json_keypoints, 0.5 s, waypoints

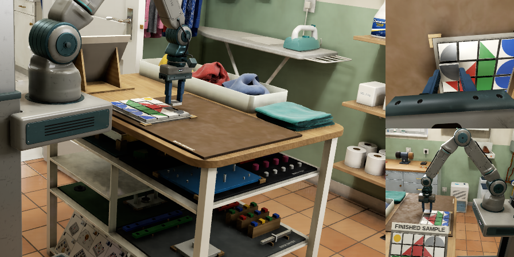R 516 -41 61, 0 -1 -100, -99 10 0, 41. Base. Camera -800 -1265 523, 72 62 -30, 67 -74 8
{"arm": {"points": [515.9, -39.8, 180.9, 545.9, -43.6, 60.8, 485.1, -37.4, 61.0]}, "base": [0.0, 0.0, 0.000]}

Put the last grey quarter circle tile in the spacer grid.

{"arm": {"points": [517.9, -33.0, 167.6, 545.7, -36.7, 47.6, 489.9, -30.2, 47.6]}, "base": [0.0, 0.0, -0.001]}
